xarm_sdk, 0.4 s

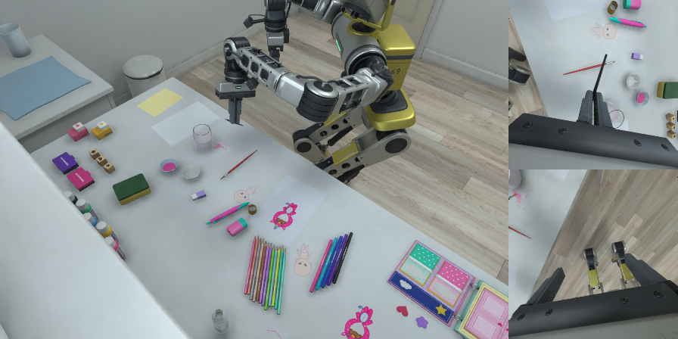R 337 52 194, 0 0 -100, 0 -100 0, 110. L 472 270 138, 8 33 -94, 93 31 19, 5. Camera 430 1083 837, -1 -65 -76, -100 3 -1
right.set_servo_cartesian([337.5, 51.8, 194.4, 180.0, 0.0, -0.1])
right.set_gripper_position(850)
left.set_servo_cartesian([472.1, 269.7, 138.4, 168.6, -16.4, 111.8])
left.set_gripper_position(40)

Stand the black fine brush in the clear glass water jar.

right.set_servo_cartesian([337.1, 51.9, 194.3, 180.0, 0.0, 0.0])
left.set_servo_cartesian([506.0, 279.4, 165.3, 168.4, -28.1, 100.6])
left.set_gripper_position(38)
